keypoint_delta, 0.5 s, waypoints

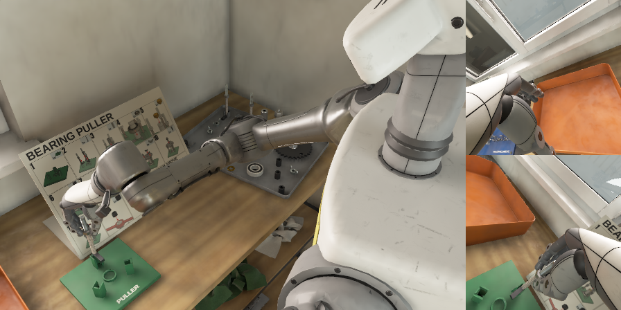R -323 704 601, -3 100 0, -97 -3 24, 10, tips 16 37 134, 26 65 135, 6 62 135, -11 47 60. L -447 513 244, 0 100 0, 95 0 -32, 104, tips 9 10 133, 25 -112 135, 6 -113 135, -11 -113 131. Base. Camera 854, 0 63 78, 100 0 0

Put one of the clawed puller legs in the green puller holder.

R503509500487500503507500499t498519493i498487496m500493497r500499500 L500500500499500500499500500 B500500500
